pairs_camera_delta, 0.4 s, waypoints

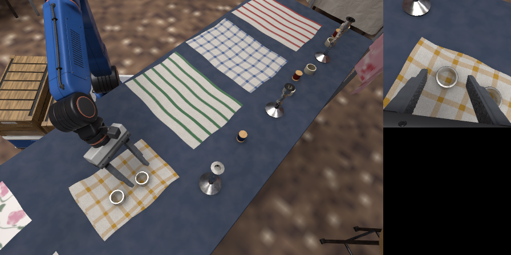R -176 146 748, 45 68 58, -49 73 -47, 72. Camera 791, 7 -50 -87

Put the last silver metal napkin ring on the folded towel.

position x=-35 y=-75 z=-29 rotation rx=+0.0 ry=-0.1 rz=-0.1
